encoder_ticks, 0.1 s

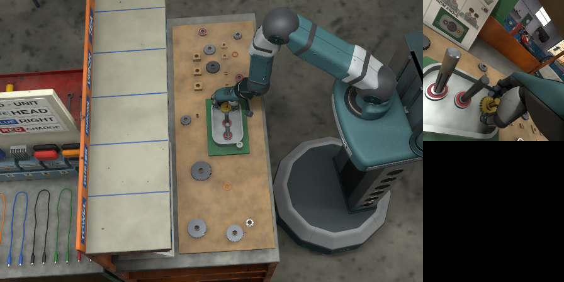R joints 28 53 125 -36 0, 466 -203 63, 0 0 -100, 88 -48 0, 38, tips 15 18 124, 24 71 126, 6 72 125. Torso joints 830. Camera 603 628 1827, -3 -37 -93, -98 19 -4
2372,2657,3472,1644,2048,38,15,18,124,24,71,126,6,72,125,830

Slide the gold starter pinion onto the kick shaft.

2372,2656,3472,1644,2048,51,15,11,124,24,82,126,6,81,125,830
